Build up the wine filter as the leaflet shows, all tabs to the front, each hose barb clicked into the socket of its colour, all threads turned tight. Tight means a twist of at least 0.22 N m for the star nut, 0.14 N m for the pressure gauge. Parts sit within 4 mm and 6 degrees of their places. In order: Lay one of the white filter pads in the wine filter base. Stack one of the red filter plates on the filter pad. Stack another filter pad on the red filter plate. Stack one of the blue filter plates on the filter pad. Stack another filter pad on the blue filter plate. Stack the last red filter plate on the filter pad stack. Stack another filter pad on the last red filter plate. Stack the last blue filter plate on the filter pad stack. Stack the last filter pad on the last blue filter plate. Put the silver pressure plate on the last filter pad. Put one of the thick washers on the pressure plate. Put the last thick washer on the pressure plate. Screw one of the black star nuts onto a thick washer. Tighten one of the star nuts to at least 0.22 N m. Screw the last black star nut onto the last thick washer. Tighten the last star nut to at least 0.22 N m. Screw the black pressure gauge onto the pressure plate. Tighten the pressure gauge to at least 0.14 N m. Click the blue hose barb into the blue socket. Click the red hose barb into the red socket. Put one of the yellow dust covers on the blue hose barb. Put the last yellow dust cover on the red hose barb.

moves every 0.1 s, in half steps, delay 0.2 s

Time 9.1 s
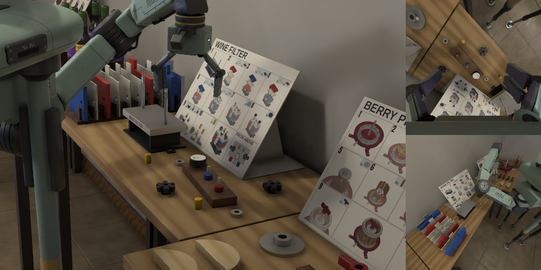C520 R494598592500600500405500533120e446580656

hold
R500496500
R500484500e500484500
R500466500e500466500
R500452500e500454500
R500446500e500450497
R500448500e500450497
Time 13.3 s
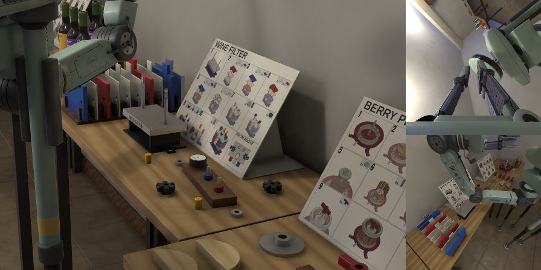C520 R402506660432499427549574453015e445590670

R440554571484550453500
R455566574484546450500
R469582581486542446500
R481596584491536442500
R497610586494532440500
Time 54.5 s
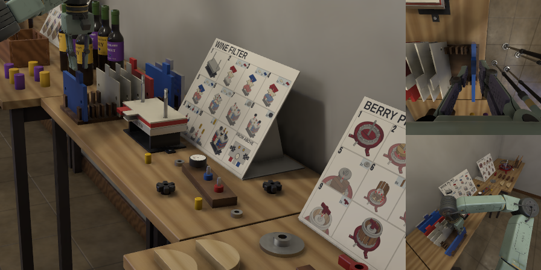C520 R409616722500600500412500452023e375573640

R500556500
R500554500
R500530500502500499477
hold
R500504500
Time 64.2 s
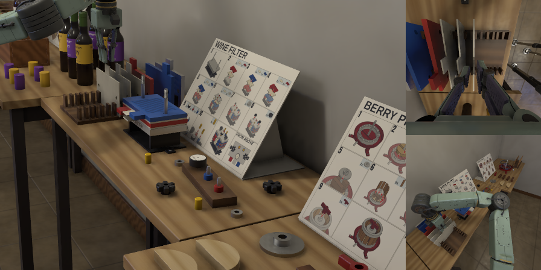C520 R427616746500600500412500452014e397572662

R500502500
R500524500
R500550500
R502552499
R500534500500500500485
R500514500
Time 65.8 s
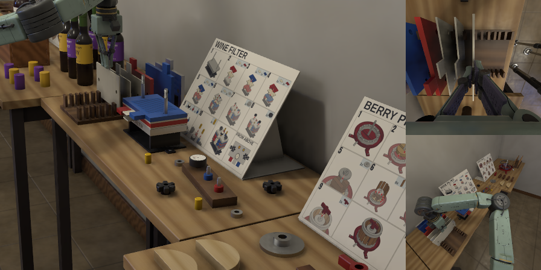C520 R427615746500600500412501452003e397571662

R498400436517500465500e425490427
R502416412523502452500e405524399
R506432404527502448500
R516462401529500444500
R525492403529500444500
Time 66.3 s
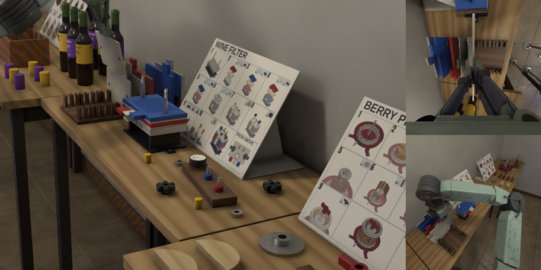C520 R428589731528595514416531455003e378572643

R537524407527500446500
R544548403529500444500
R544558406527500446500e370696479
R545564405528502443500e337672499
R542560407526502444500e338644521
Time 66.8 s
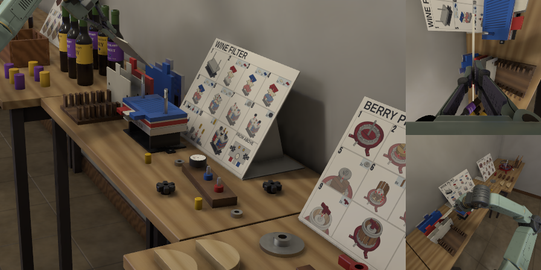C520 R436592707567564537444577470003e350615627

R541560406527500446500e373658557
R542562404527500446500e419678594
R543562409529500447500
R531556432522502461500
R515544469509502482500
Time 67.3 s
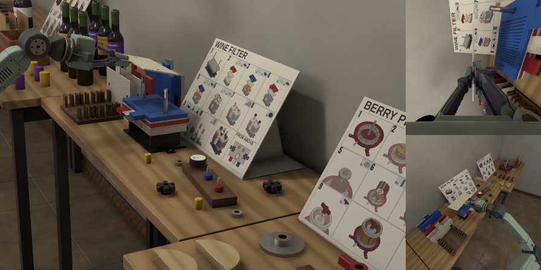C520 R448608683587514547488599493003e322656643

R503528495
R501520502
R500512500
R500506500
R498502501
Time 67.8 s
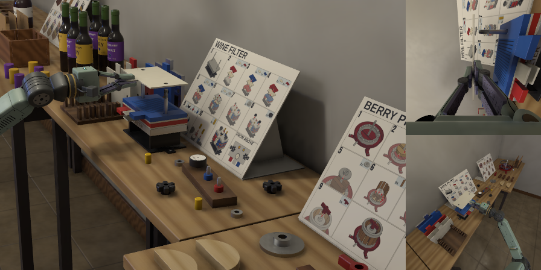C520 R451616677588500547500600500003e321666652

hold
hold
hold
R500502500
R500506500
R502508499
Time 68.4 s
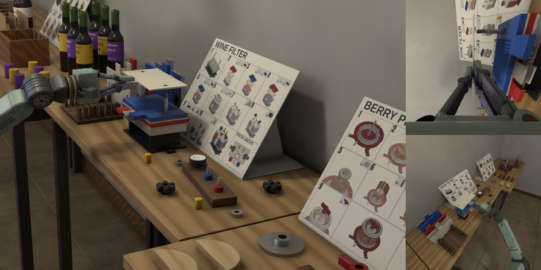C520 R451617677588500547500600500003e321666652

R502510499
R500510500
R500510500
R500510500
R501512502
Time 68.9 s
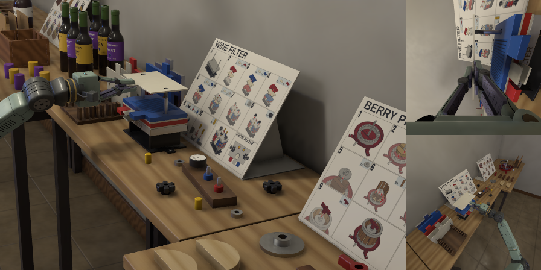C520 R451619677588500547500600500003e320667654

R501512502
R500510500
R500510500
R500510500
R500510500
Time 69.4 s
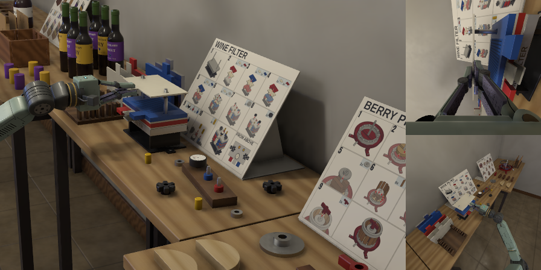C520 R451622677588500547500600500003e320669656

R499510498
R500512500
R500512500
R501510502
hold
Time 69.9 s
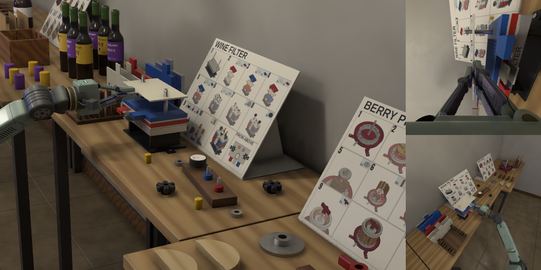C520 R451625677588500547500600500003e319670658

hold
hold
R500520500
R500540500
R500546500
R500534500500500500510
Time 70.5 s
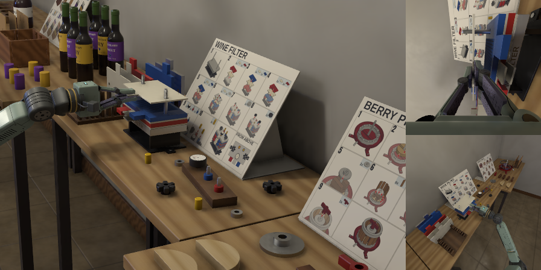C520 R451628677588500547500600500003e319673661

R500518500500500500503
R495506497
R465502483
R434496472498500501508e466514534
R431458490495500507500e474500509
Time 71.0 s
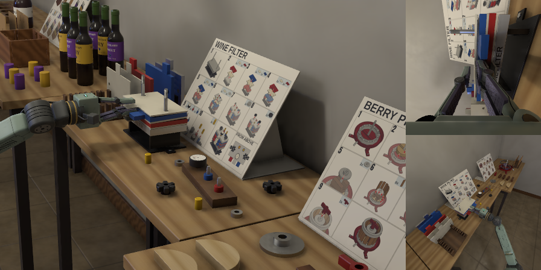C520 R450634676588499547501600500015e316675665

R448418525492498515500e484466453
R467406554490498522500
R476416567488500526500
R489440583485500531500
R501464598480500538500
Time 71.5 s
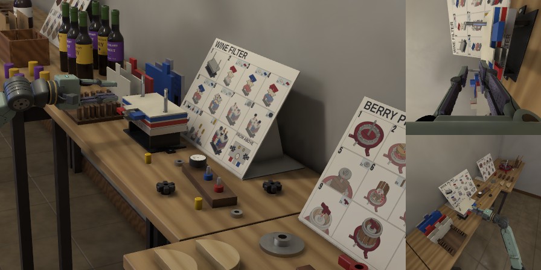C520 R437619680588512547489599494023e313665653

R511482613478498545500
R517494619476500549500
R518500618476500549500
R517500619476500549500
R516498622474500550500
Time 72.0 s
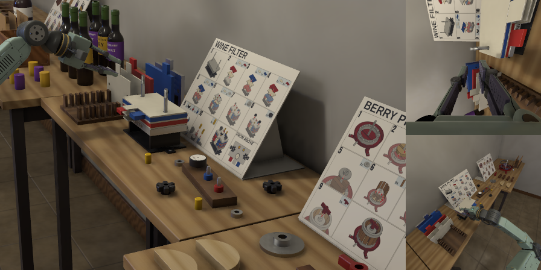C520 R438612707575553540454585474023e343625628

R518498624474500550500
R518498621476500549500
R516496622476500549500
R515496623474500550500
R515496621474500550500
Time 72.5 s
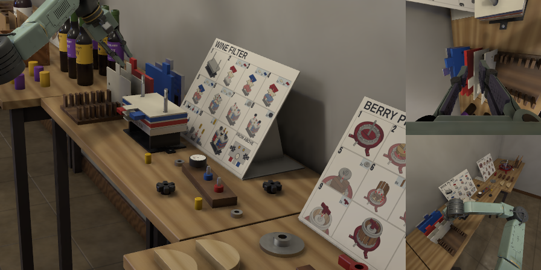C520 R442612738543587523423549459023e389586648

R516496622474500550500
R515498618477498548500
R509510576486498530500
R503522526495500509500
R502524499
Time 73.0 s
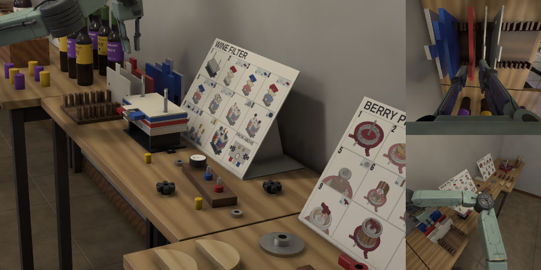C520 R445611769501600501412502452023e411573689

R502518499
R501510502
R500506500
hold
hold
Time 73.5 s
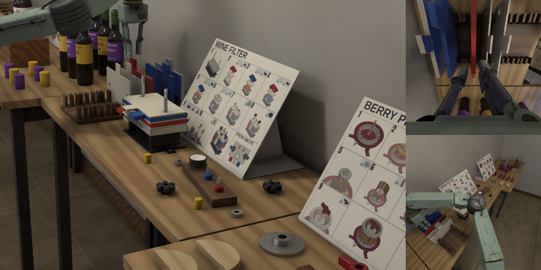C520 R445616770500600500412500452023e411575688

hold
R500530500e505522496
R500556500
R500556500
R500530500500500500477
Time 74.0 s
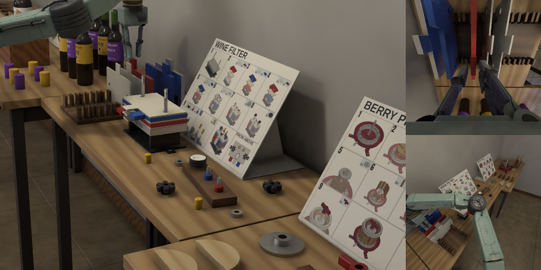C520 R445622770500600500412500452023e412579687

hold
hold
hold
hold
hold
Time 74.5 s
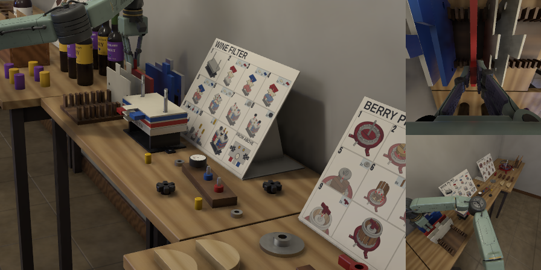C520 R445625770500600500412500452012e412580687

hold
hold
R500492500
R500454500
R500410497
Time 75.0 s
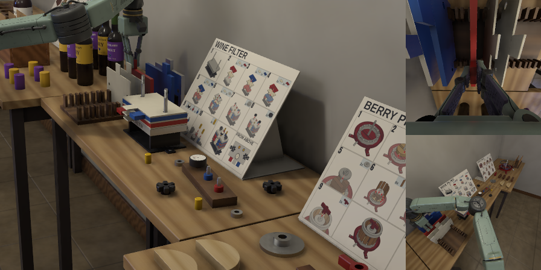C520 R445625770500600500412500452011e412580687

R498388491502500496500
R499402480504500489500
R501434452511500475500e467478436
R502468425519500463500e450510385
R501494402524500454500e428536349
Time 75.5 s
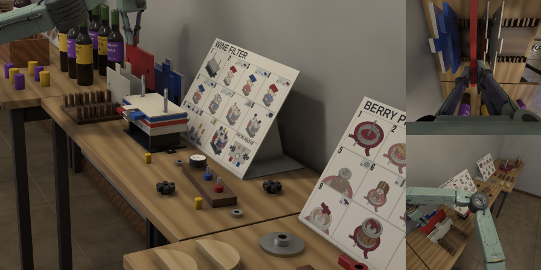C520 R445603765509600505413510452011e408570682

R501506389527502448500e407560340
R500512388527502446500e390588344
R500514388526500447500
R497516385526500447500
R497516385529500447500
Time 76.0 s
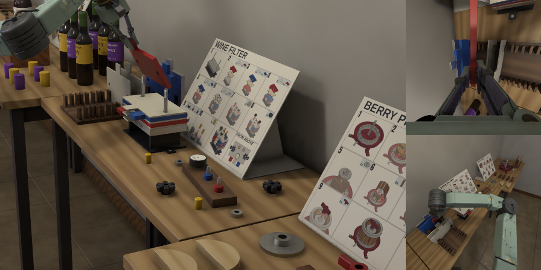C520 R446604738551581528429558461011e384588643

R496516386527502446500
R496516383527502446500
R496514386527500446500
R496514386527500446500e335688568
R494514387527502446500e355662595
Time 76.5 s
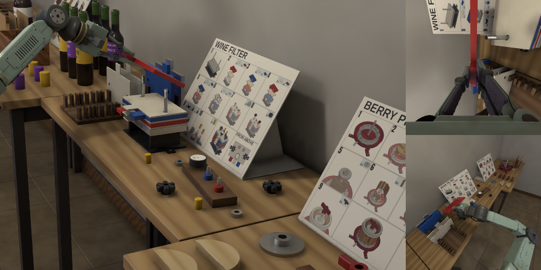C520 R446608708581538544466592482011e340636631

R494514393526502450500e394630604
R496520427516502466500e439584580
R500526472504502486500e475540542
R500524500499502498500e489514517
R500516503e495508509
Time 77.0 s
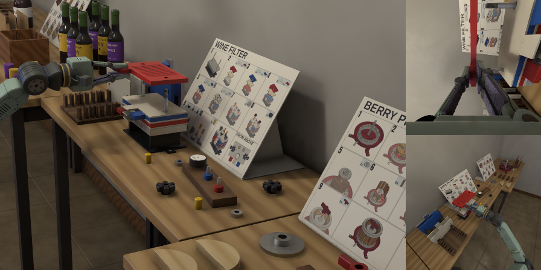C520 R445613687588500547500600500011e316664651

Re498504504
R501504502
R501502502500498497500
hold
hold
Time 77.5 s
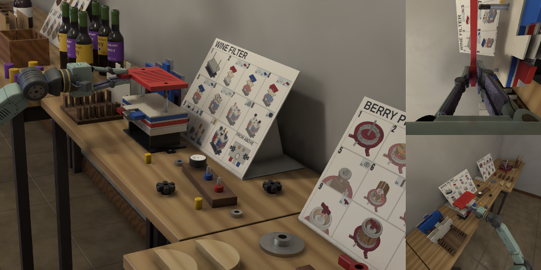C520 R445616688588500547500600500011e316665653

hold
R499500498500500497500
R497504500
R497508500500500497500
R500510500500500497500
R500510500
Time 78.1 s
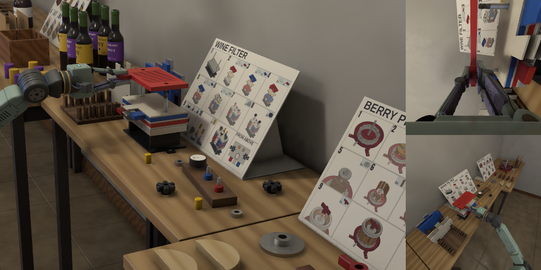C520 R445617688588499547501600500011e315667654

R501512502
R500512500
R500512500
R500510500
R500510500
